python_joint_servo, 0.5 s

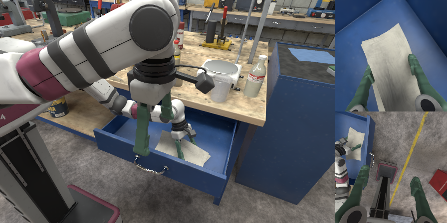R joints 108 2 14 -156 115 -154, 524 37 1125, 0 0 -100, 0 -100 0, 100. L joints 20 23 84 30 -79 -15, 525 342 746, 41 -14 -90, -31 -95 0, 80. Torso joints 710. Camera 655 -214 1379, -31 74 -59, 91 41 3
right.servo_j([1.886, 0.039, 0.245, -2.731, 2.008, -2.695])
right.gripper.move(0.100)
left.servo_j([0.348, 0.407, 1.465, 0.526, -1.373, -0.255])
left.gripper.move(0.080)
torso.move(0.710)

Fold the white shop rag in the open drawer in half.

right.servo_j([1.945, 0.040, 0.110, -2.729, 1.937, -2.726])
left.servo_j([0.431, 0.475, 1.292, 0.711, -1.373, -0.600])
